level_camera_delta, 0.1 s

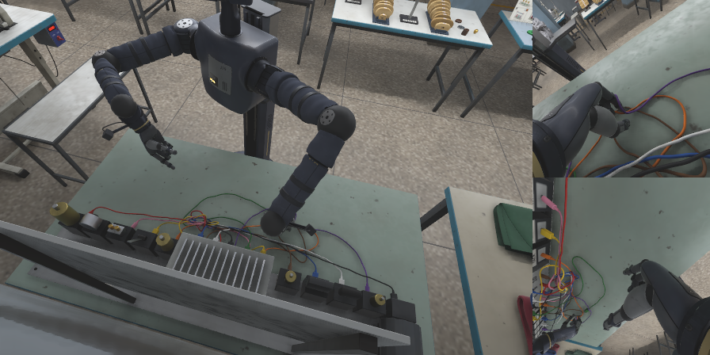R -290 713 558, 85 34 -41, -31 94 15, 71, tips 15 -12 123, 15 104 124, 6 43 74, -10 41 66, -22 40 59. L 132 836 380, 16 98 -6, -31 0 -95, 7, tips 15 -31 124, 15 -62 125, 7 -44 74, -10 -40 66, -22 -39 59. Base. Camera 862, 4 82 57, 100 -5 0

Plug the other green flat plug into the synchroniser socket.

R500500500500500500501t500500500i500501500m500500500r500500500l500500500 L499497500500500500501t500500500i499500500m500500500r500500500l500500500 B500500500
